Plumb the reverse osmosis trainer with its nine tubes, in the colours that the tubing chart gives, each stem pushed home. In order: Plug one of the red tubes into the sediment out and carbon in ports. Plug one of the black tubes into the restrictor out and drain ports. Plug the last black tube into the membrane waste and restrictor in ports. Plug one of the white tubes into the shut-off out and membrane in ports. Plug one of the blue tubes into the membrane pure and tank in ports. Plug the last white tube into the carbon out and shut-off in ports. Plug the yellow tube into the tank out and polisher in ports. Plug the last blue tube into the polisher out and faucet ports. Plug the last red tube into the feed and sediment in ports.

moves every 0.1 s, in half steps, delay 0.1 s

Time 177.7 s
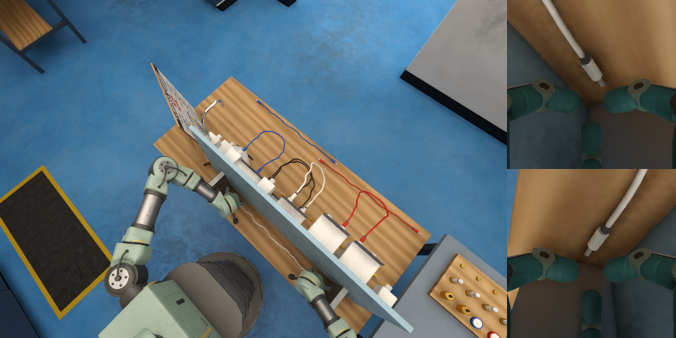C571 R559812222530595493570483569024t500480633i517510632m482510632e564716172 L462811318498595532432522430024t500520633i517490632m482490632e409717323

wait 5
R497496500 L499498499
hold
hold
R506522506500498500500 L504522504499498504500
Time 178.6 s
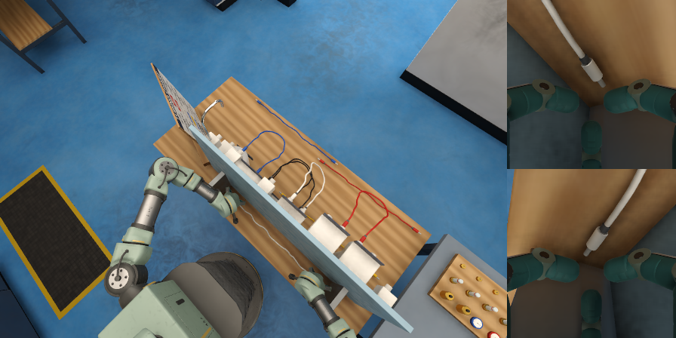C571 R559812222531595493570482569024t500480633i517510632m482510632e564716172 L462812318498595532432522430024t500520633i517490632m482490632e409718323

R511546511 L509548511497498509500
R514568514500496500500 L512568514499498510500
R513572513 L510572513497500509500
R510562507 L507562507
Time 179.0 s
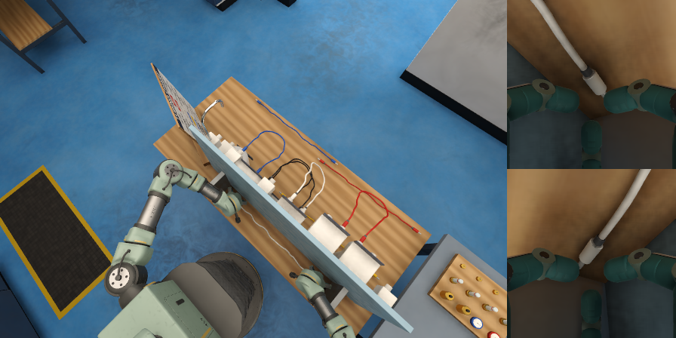C571 R561820224531595493569483570024t500480633i517510632m482510632e563723175 L464820320493595531432518429024t500520633i517490632m482490632e414723322

R503546503 L503546503
R500528500 L500528500
hold
hold
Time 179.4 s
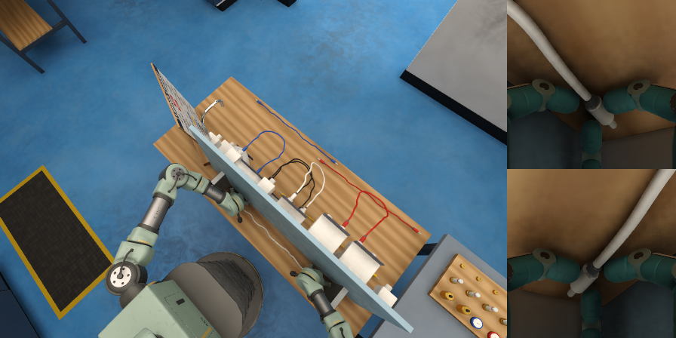C571 R562826225531595494569482570023t500481631i517510632m482510632e562727176 L464826320493595530431517430024t500519632i517490632m482490632e415727320

hold
Rt500498502 Li500500501
Lt500502502
Rt500498503
Ri501500501
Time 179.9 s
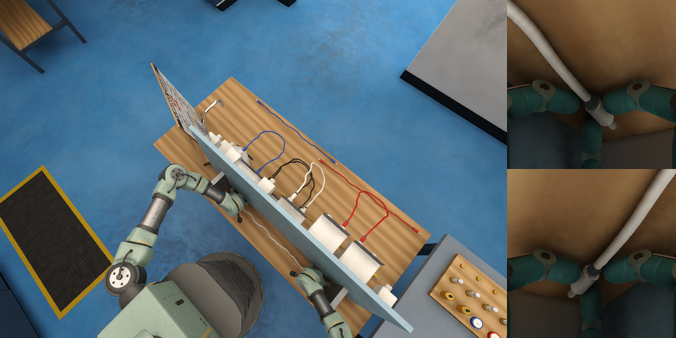C571 R562826225530595494569483571023t500482631i517510632m482510632e562727176 L464826320493595530431517430023t500519631i517490632m482490632e415728320

Rt500501502i498498501m504498500 Lt500498502i497502501m504502500
Rt500503502i497497501 Lt500497501
Rm504498500 Lt500497501i496502500m504502500
Rt500498501i496497500m499500500 Lt500502501i496503500m499500500
R500502497i496497500m499500499 L497502500t500499499i497502498m504503497
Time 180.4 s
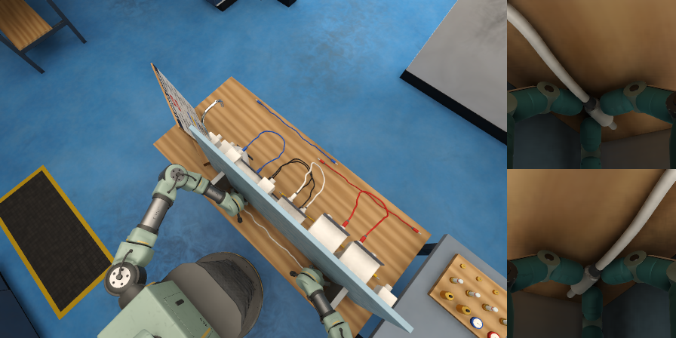C571 R562826225530595494569483571017t500484632i514509633m485509633e562727176 L464826320493595530431517430017t500517632i513492632m486491633e415728320

R500496497i496497500 L497494500t500494496i491506493m510507492
R499484496i496497501 L496484499t500489494i487508489m516510488
R496470493t500502500i498498498m504497498 L494468497t500488493i487509489m514511488
R494456489t500508496i492495492m511494493 L493454493t500488494i489508491m510509492
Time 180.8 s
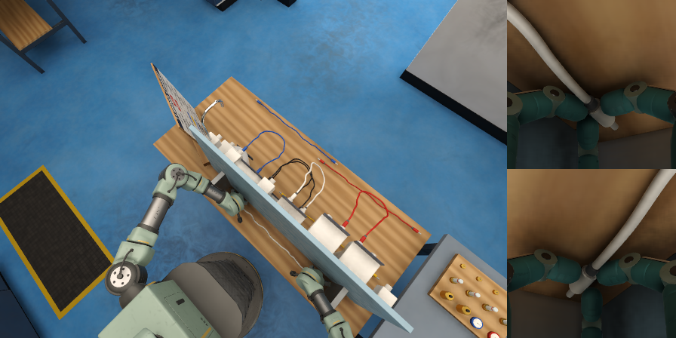C571 R562825225530595494569483570016t500481632i510506633m485509632e562726176 L464825320493595530431517430009t500517631i509493630m494491628e415727321

R490444485t500510494i490494490m513493492 L487444487t500491496i492506494m504508496
R488442483t500508495i493494493m507495495 L483442486
R491454486t500509495i492493493m503494497 L484456490
R494472492m501493498 Lt500491495
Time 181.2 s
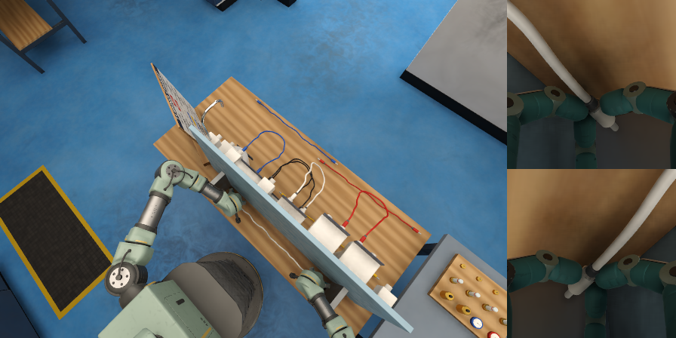C571 R560817223531595494569482570010t500483632i509507631m493508629e564721173 L462817318493595530431518430009t500516632i509493630m495491629e412721322

Rt500510493i490491491m502492497 L494488497t500490494i491507492m505509494
Rt500512492i489490490m503491496 Lt500489493i489508490m506510493
Rt500513491i488489488m505490495 Lt500487492i488509489m508510492
Rm504489495
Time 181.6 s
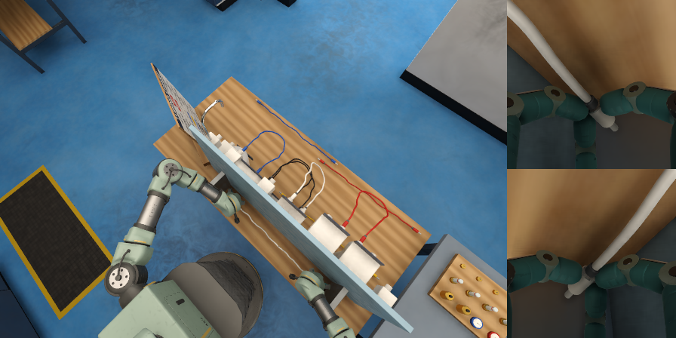C571 R560816223531595494569482570010t500483632i509507631m493508629e564720172 L462816318493595530431517430009t500516632i509494630m496491629e412720322

R496496496 L494496497
R480482483499498501500m503489495 L481482485499500501500i487509488m507511491
R463466469497498503500 L464466468497500503500
R443444453494498506500 L446446450493502504500
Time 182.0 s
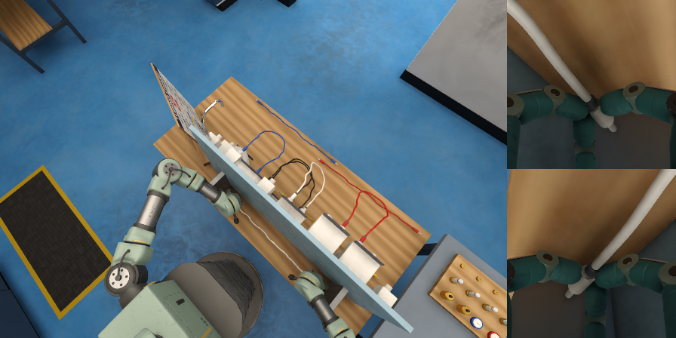C571 R558814221530595493568483571010t500483632i509506631m493508629e564718171 L460814316492595530431516430009t500516632i509494631m496491629e411719323

R430428440492498509500t500511492i490490490m500489497 L431430439492502506500t500489494i489508490m505510493
R426414439490496510500t500512491i489490489m501488497 L430416435489502506500t500488493i488508489m506510492
R428404442490496510500t500514490i488489488m502488496 L431404439490502507500t500488492i487509488m507511491
R437394450489496509500t500515489m502488496 L440394444489502509500
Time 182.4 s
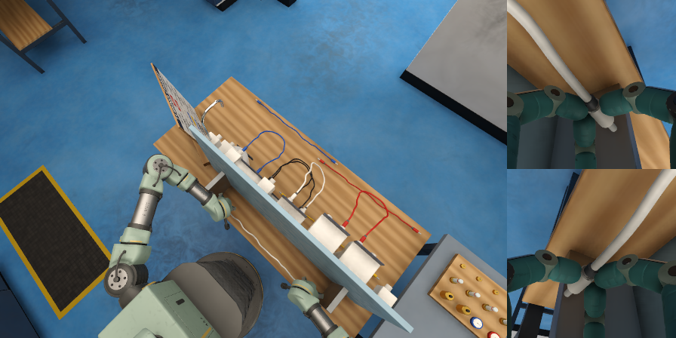C571 R547802212526596490568489573010t500482632i509506631m493507629e565710167 L450802307490596525430511430009t500516632i509494631m496491629e404710324

R446386456489496509500t500514489m501488496 L448388453489502509500
R457390464490496507500 L457392461490502507500
R464402471493498507500 L466404469492502506500
R477432481494498506500 L478434479
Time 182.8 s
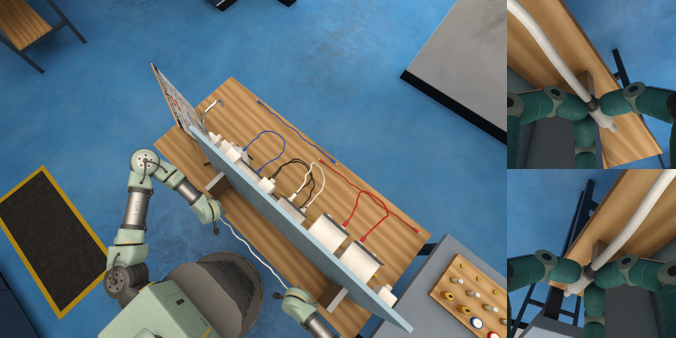C571 R539785206522597486567495575010t500482632i509506631m493507629e565697164 L442786300487597520429505430009t500516632i509494631m496491629e398697324

Ri489490488m500488496 L489462489
Rt500511492i494492493m496491500 Lt500489494i489507490m505510493
Rm496492500 L499494499499500501500t500492496i491506493m502509496
Rt500512491 Lm502509495
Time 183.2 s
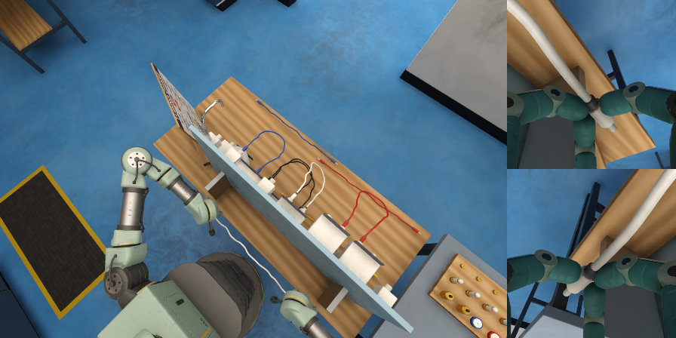C571 R538781205521597485566498575010t500482632i509506631m492507630e564694163 L441781299486597519428503430009t500516632i509493631m496491629e396694324

Rt500513490i495492493 Lt500492495
Lt500489494i491507492m505509495
Rt500510496i490493492m509494492
B500501500
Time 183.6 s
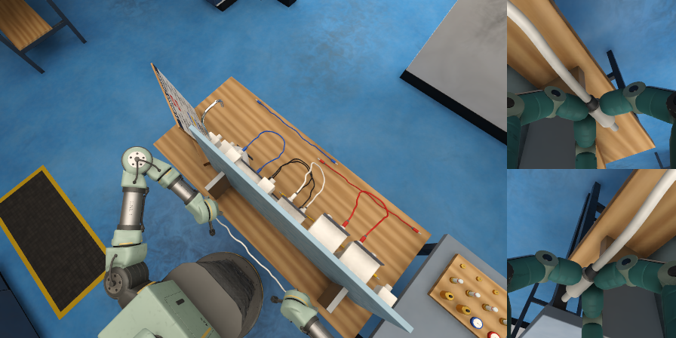C571 R538781205521597485566498575010t500483631i508506631m490507631e564694163 L441781299486597519428503430009t500516632i509493631m496491629e396694324

B496509499
B490522497
B485534495
R483490503 B483539495
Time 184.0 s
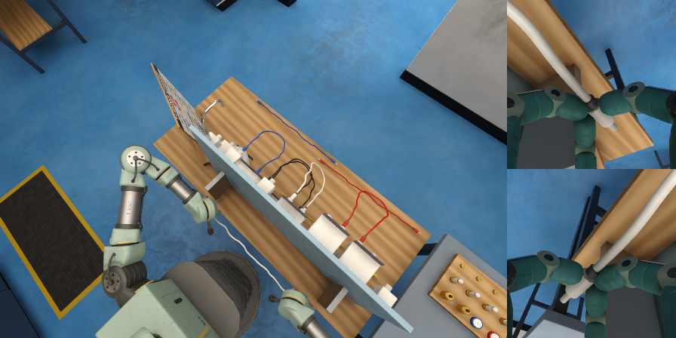C571 R531781206520597485567498574009t500484632i507507631m493508630e556693166 L435781301485597519428503431009t500516632i509493631m496491629e389694327

B485535496
L499498499 B490522498
B496509499
B500505500
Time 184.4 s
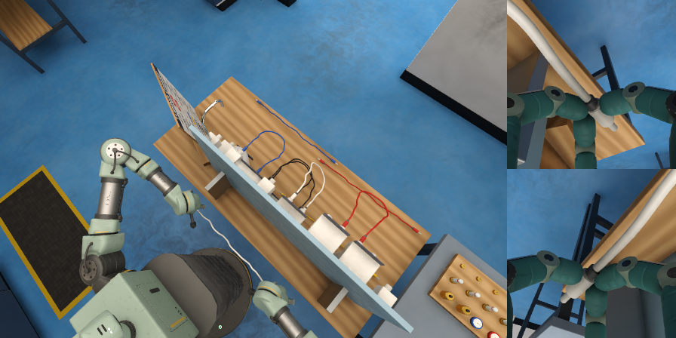C571 R517780211521596484567497574009t500484632i507507631m493508630e545694168 L421781307487597518427503431009t500516632i509493631m496491629e380694331

B501509499
B501517500
B501525500
B500533500
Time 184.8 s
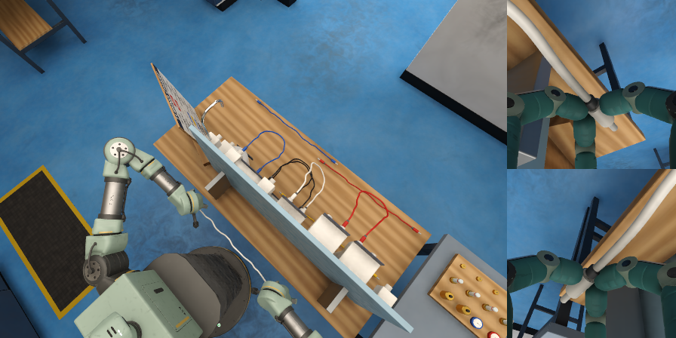C571 R516781214520597485568498574009t500484632i507507631m493508630e541693173 L421781310485597519427503432009t500516632i509493631m496491629e375694336

B500538500
B500543500
B500547499
B500552499
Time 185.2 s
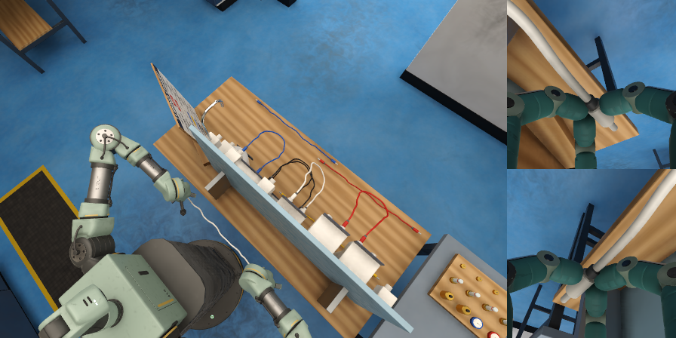C571 R502781227520597484568498574009t500484632i507507631m493508630e528694185 L407781323486597519427503432009t500516632i509493631m496491629e363694348

B501556500
B501560500
B500564500
B500568500
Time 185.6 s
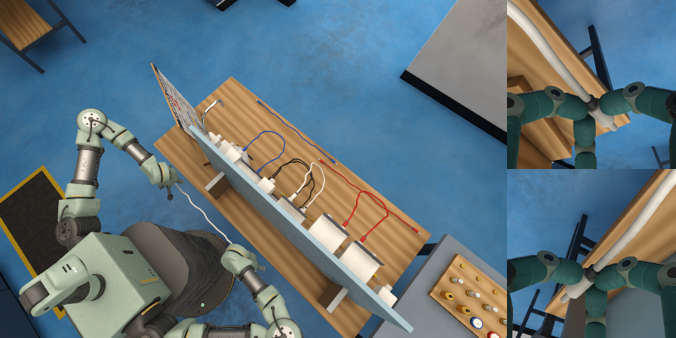C571 R485781245520597484568498574009t500484632i507507631m493508630e510693203 L389781341486597519427503432009t500516632i509493631m496491629e345694366

B501570499
B501571499
B501572500
B500572500
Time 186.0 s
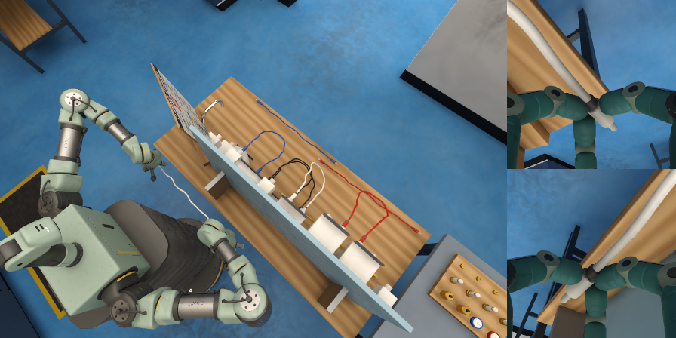C571 R463781266520597484568498574009t500484632i507507631m493508630e489694224 L368781362486597519427503432009t500516632i509493631m496491629e324694387

B500572499
B501572499
B501571500
B500569500
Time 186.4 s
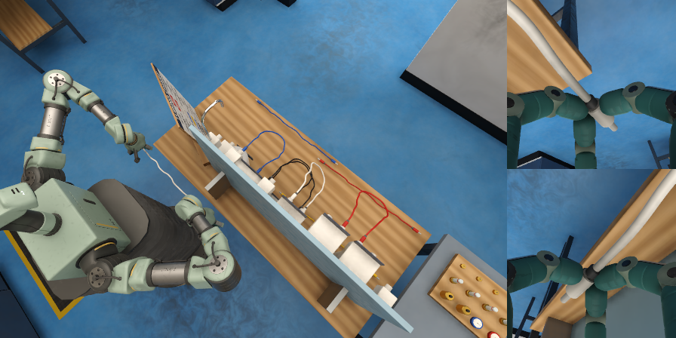C571 R441781287520597484568498573009t500484632i507507631m493508630e467694245 L346781383486597519427503432009t500516632i509493631m496491629e303694409

B500566500
B501563499
B501560499
B500557500
